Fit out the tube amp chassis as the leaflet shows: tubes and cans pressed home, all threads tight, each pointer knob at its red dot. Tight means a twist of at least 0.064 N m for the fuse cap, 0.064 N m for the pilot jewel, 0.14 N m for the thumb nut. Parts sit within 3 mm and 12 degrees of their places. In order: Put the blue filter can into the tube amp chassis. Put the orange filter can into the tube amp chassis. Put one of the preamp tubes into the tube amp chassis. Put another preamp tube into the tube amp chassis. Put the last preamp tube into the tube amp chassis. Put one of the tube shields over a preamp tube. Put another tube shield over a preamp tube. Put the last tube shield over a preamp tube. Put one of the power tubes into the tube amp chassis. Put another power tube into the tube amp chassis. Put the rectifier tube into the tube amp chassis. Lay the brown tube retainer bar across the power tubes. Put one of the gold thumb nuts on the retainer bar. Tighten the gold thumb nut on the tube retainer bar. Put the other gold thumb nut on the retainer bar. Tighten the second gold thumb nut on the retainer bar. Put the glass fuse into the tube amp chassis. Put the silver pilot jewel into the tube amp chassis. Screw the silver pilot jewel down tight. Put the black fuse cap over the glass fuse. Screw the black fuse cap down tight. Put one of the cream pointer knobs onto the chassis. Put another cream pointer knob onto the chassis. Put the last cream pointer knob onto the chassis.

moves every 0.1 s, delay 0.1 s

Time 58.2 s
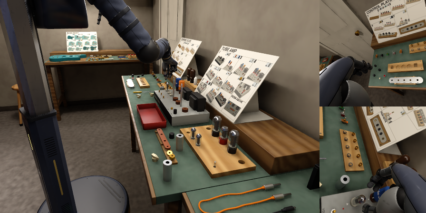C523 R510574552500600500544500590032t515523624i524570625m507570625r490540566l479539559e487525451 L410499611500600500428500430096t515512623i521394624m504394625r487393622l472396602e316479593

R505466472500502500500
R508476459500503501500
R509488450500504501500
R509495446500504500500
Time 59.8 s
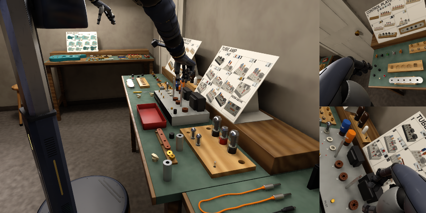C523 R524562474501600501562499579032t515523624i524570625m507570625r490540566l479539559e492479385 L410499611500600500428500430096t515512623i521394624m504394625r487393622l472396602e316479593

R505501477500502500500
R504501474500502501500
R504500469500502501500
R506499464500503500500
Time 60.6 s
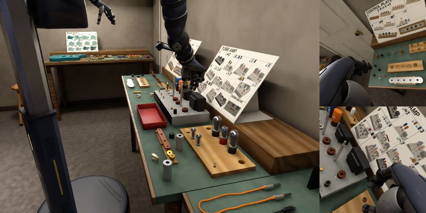C523 R530562445501600500568499574032t515523624i524570625m507570625r490540566l479539559e497448388 L410499611500600500428500430096t515512623i521394624m504394625r487393622l472396602e316479593

R506511460499503501500
R504522467499503500500
R503534474500502500500
R502541485
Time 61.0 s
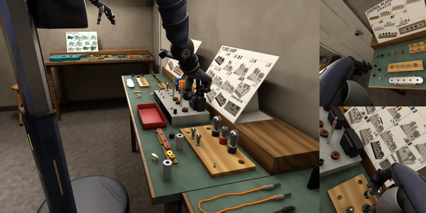C523 R532569430500600500571500571032t515523624i524570625m507570625r490540566l479539559e491451382 L410499611500600500428500430096t515512623i521394624m504394625r487393622l472396602e316479593

R501542493
R500538498
R501531500
R500518500
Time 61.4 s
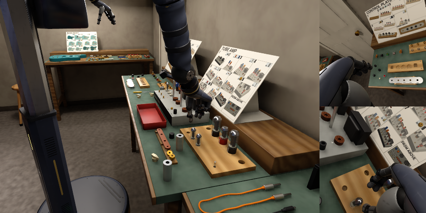C523 R533586427500600500571500570032t515523624i524570625m507570625r490540566l479539559e495464386 L410499611500600500428500430096t515512623i521394624m504394625r487393622l472396602e316479593

hold
R500500499
hold
R500501500
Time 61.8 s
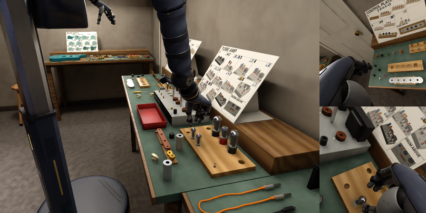C523 R533589427500600500571500570032t515523624i524570625m507570625r490540566l479539559e497467388 L410499611500600500428500430096t515512623i521394624m504394625r487393622l472396602e316479593

R499506499
R498512497
R498516497500501500500
R500517499
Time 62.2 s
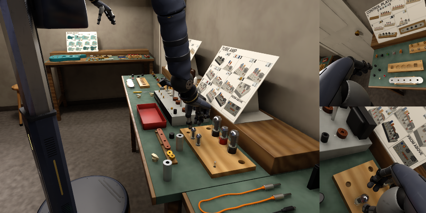C523 R533592426500600500571500570032t515523624i524570625m507570625r490540566l479539559e498469388 L410499611500600500428500430096t515512623i521394624m504394625r487393622l472396602e316479593

R501515500e499515503
R500513501e494515497
R499510499499500500500e492512495
R500504499
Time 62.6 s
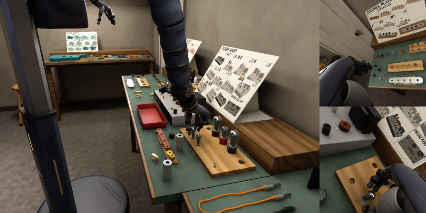C523 R532599427500600500572500570032t515523624i524570625m507570625r490540566l479539559e497476390 L410499611500600500428500430096t515512623i521394624m504394625r487393622l472396602e316479593

hold
hold
Rt500505500i500495500m500496500
hold
Rt500505500i500495500m500496500
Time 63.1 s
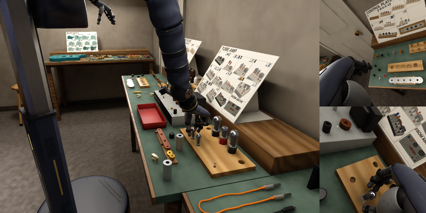C523 R533599426500600500571500570030t515524624i524569626m507570625r490540566l479539559e496477389 L410499611500600500428500430096t515512623i521394624m504394625r487393622l472396602e316479593

Rt500505500i500494500m500495500
Rt500504500i500495500
Rt500504500i500494500m500495500
Rt501500500i500499500m500495500
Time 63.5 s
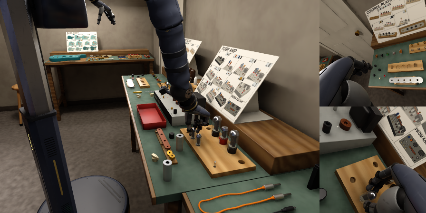C523 R533599426500600500571500570018t515530625i524562626m507563625r490540566l479539559e496477389 L410499611500600500428500430096t515512623i521394624m504394625r487393622l472396602e316479593

Rm500495500
Rt501504499i499496499m500499500
Rt501512497i499493498m499498499r500500499l500500499
Rt501516496i499492498m499497498r500500497l501500497
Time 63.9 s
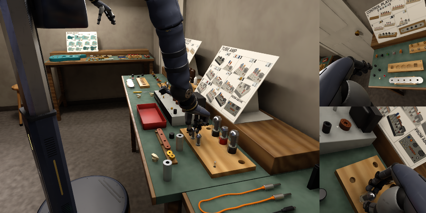C523 R533599426500600500571500570016t515529625i524561626m507560626r490540566l479539559e496477389 L410499611500600500428500430096t515512623i521394624m504394625r487393622l472396602e316479593

Rm499496498
Ri498492497m500495497r500500497
R500497500i498491497m500494497r500500497l500500498
R500493500l500500498
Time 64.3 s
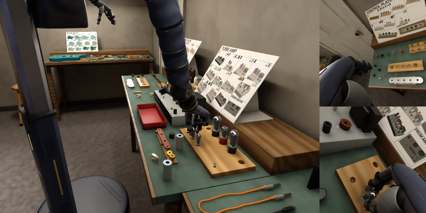C523 R533599426500600500571500570013t515532624i524560626m506561625r490540563l479540557e496477389 L410499611500600500428500430096t515512623i521394624m504394625r487393622l472396602e316479593

R500489500t501514496r500500497l500500498
R500486500r500500497l500501498
R500488500t501515495l500501498
R500494500t502515495r500501498l500501498
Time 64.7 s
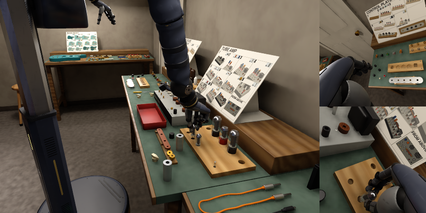C523 R533595426500600499571500570013t514532625i524560626m506560625r490540559l479540554e496473388 L410499611500600500428500430096t515512623i521394624m504394625r487393622l472396602e316479593

hold
hold
Ri498491497r500501499l500501499
hold
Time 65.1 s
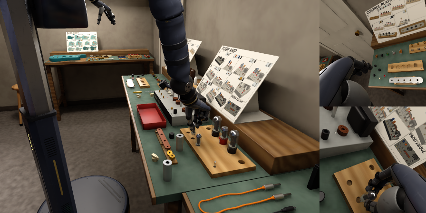C523 R533593426500600500571500570013t514532624i524560626m506561625r490541557l478541552e496472388 L410499611500600500428500430096t515512623i521394624m504394625r487393622l472396602e316479593

hold
Rr499501499
Re503499503
hold
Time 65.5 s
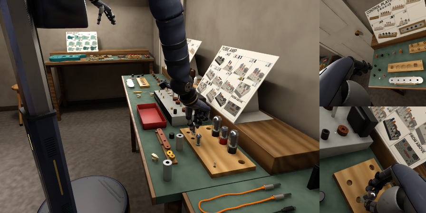C523 R532593426500600499571500570013t514532624i524560626m506561625r490542556l478542551e496472388 L410499611500600500428500430096t515512623i521394624m504394625r487393622l472396602e316479593

R501494501
R499483500
R500467500
R500455499
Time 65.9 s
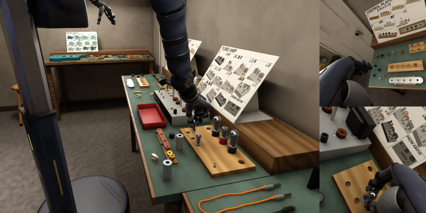C523 R533589426500600499572500570013t514532624i524560626m506561625r490542556l478542551e497469387 L410499611500600500428500430096t515512623i521394624m504394625r487393622l472396602e316478593

R499448501i498490496m500493497e486456487
R499446507t502517494i498489496e483458488
R497452516e488463495
R496466525e500472505
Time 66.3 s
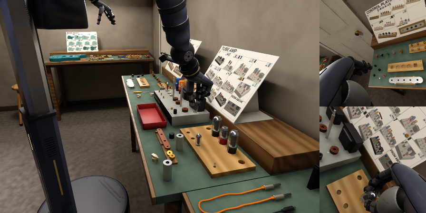C523 R533566428501600499572500570013t514532624i524560625m506560625r490542556l478542551e491451382 L410499611500600500428500430096t515512623i521394624m504394625r487393622l472396602e316479593

R495478532e510480514
R495486540501500500500e514489516
R493493548
R491496553
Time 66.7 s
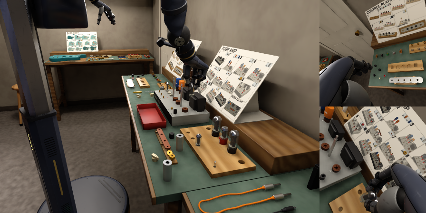C523 R530558443501600500571500570013t514532624i524560625m506561625r490542556l478542551e494442387 L410499611500600500428500430096t515512623i521394624m504394625r487393622l472396602e316479593

R490497554
R492498546e511522507
R495498533e504524500
R497498524e498527493
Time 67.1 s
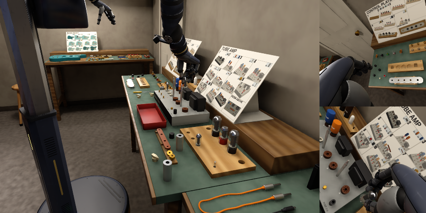C523 R526557463500600500572500570013t514532624i524560625m506561625r490542556l478542551e501447393 L410499611500600500428500430096t515512623i521394624m504394625r487393622l472396602e316479593

R498498521e492538486
R498498520500501500500e477562475
R497498524e471578479
R494498528e476576495
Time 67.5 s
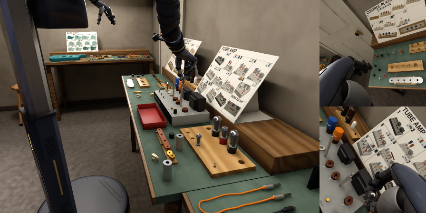C523 R525556472500600500573500569013t514532624i524560625m506561625r490542556l478542551e497465387 L410499611500600500428500430096t515512623i521394624m504394625r487393622l472396602e316479593

R493498534e486564511
R493498539e493557522
R493498547
R492498552
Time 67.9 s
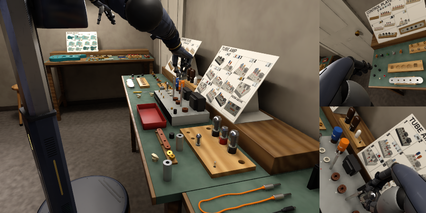C523 R522555488500600500572500569013t514532624i524559625m506561625r490542556l478542551e490494390 L410499611500600500428500430096t515512623i521394624m504394625r487393622l472396602e316479593

R492497553
R492496553
R491495554
R491495554
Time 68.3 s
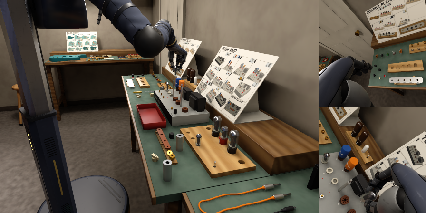C523 R519554511500600500572500569013t514532624i524559625m506561625r490542556l478542551e491514411 L410499611500600500428500430096t515512623i521394624m504394625r487393622l472396602e316479593

R491496553
R492503550
R493513546
R495525536
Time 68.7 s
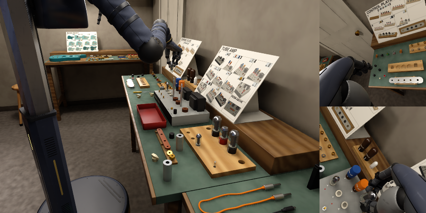C523 R515554533500600499572500569013t514532624i524559625m506561625r490542556l478542551e491522435 L410499611500600500428500430096t515512623i521394624m504394625r487393622l472396602e316479593

R496536522
R498543509
R500544501e490507499
R500542498e491506498
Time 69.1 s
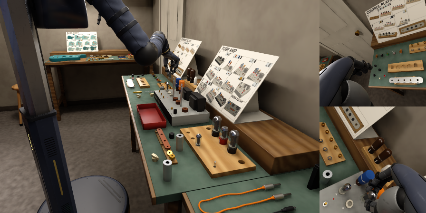C523 R513569542500600499572501569013t514532624i524559625m506561625r490542556l478542551e486527445 L410499611500600500428500430096t515512623i521394624m504394625r487393622l472396602e316479593

R500536499t503517495m500492497e491506499
R499525499e493505500
R500511500
hold
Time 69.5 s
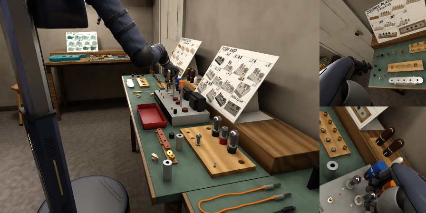C523 R513583541500600499572500569013t514532624i524559625m507561625r490542556l478542551e482529445 L410499611500600500428500430096t515512623i521394624m504394625r487393622l472396602e316479593

R500500499
hold
R500502499
R500506500500501500500
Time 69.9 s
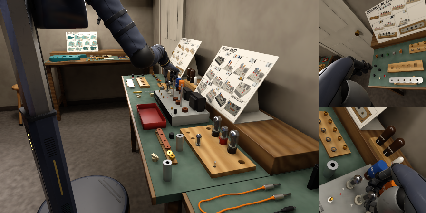C523 R513583541500600500572500569013t514532624i524559625m507561625r490542556l478542551e482529445 L410499611500600500428500430096t515512623i521394624m504394625r487393622l472396602e316479593

R499509500
R499508500
R500507500
R500507500
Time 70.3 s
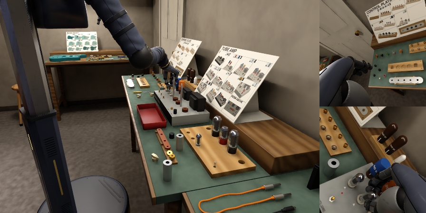C523 R513586542500600500573500569013t514532624i524559625m507561625r490542556l478542551e481530445 L410499611500600500428500430096t515512623i521394624m504394625r487393622l472396602e316479593

R500506499
hold
hold
R500510499t503520493i498489496m499491496
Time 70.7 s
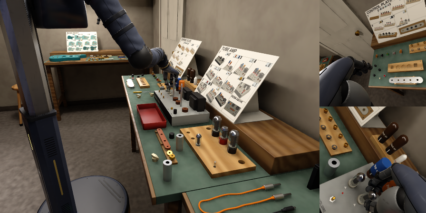C523 R513587542500600500573500569013t514532624i524559625m507561625r490542556l478542551e481530445 L409499611500600500428500430096t515512623i521394624m504394625r487393622l472396602e316479593

R500514499t504524491i498487496m499489495
R499513498t504525490i498487495
Rm499489495
hold
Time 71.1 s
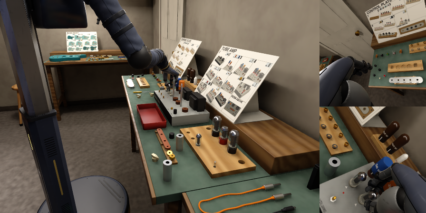C523 R513588542501600501573499569012t515533624i524558625m506560624r490542556l478542551e480530446 L409499611500600500428500430096t515512623i521394624m504394625r487393622l472396602e316479593

hold
R500504498
R500500498t503519494i498491497m500492497
R500500499t501506499i499496499m500497499
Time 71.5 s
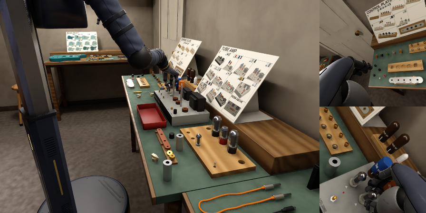C523 R513588542501600500573499569011t515533624i525558625m505560624r490542556l478542551e480530446 L409499611500600500428500430096t515512623i521394624m504394625r487393622l472396602e316479593

Rt500499500i499500500m500501500
Rt500498500i500502500m500502500
Rt500497500i500503500m500503500
Rt500496500i500503500m500503500
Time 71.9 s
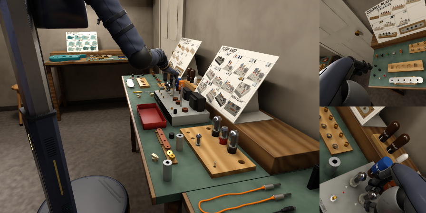C523 R513588542500600500573500569016t514530624i525561626m505562625r490542556l478542551e480530445 L410499611500600500428500430096t515512623i521394624m504394625r487393622l472396602e316479593

Rt500494500i500509499m500508500r500500503l501498502
Ri499510499m501507500r500499504l500499503
Rt501497500i499506500m501504501r500498507l501498506
Rr500500504
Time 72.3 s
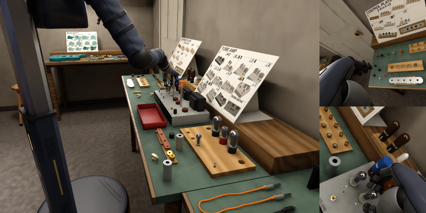C523 R513588541500600500573500569030t514525624i524570625m506570625r490542559l478540554e480530445 L410499611500600500428500430096t515512623i521394624m504394625r487393622l472396602e316479593

R500498500r500500503l500500503
R500489500r500500502l500500502
R501479500r500500502l500500502
R500475500r500500502
